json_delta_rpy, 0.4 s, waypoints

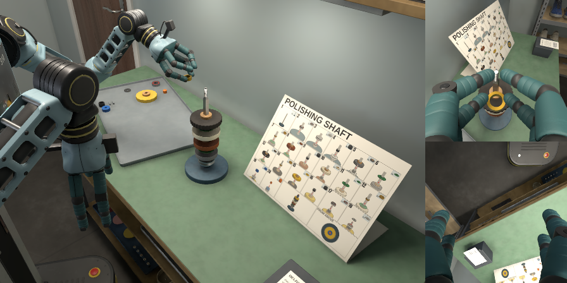R 339 -332 353, 0 0 -100, 0 100 0, 112, tips 19 -66 131, 19 66 131, -19 66 131, -19 -66 131. L 576 120 357, 65 -56 -51, -65 -76 0, 5, tips 19 12 129, 19 -9 128, -19 -18 131, -19 18 131. Base. Camera 453 -816 812, 16 78 -60, 98 -20 0

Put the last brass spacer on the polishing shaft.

{"right": {"position": {"x": 0.4, "y": -0.7, "z": -0.3}}, "left": {"position": {"x": 45.1, "y": -40.3, "z": -5.0}, "rotation": {"roll": 0.0, "pitch": -0.5, "yaw": 0.1}, "grip": 0.04, "thumb": {"thumb_x": 0.0, "thumb_y": -0.4, "thumb_z": 0.3}, "index": {"index_x": 0.0, "index_y": -0.1, "index_z": 0.1}, "middle": {"middle_x": 0.0, "middle_y": 9.1, "middle_z": -3.0}, "ring": {"ring_x": 0.0, "ring_y": -8.6, "ring_z": -2.5}}, "base": {"forward": -0.1, "left": 0.1, "turn_left": 0.0}}
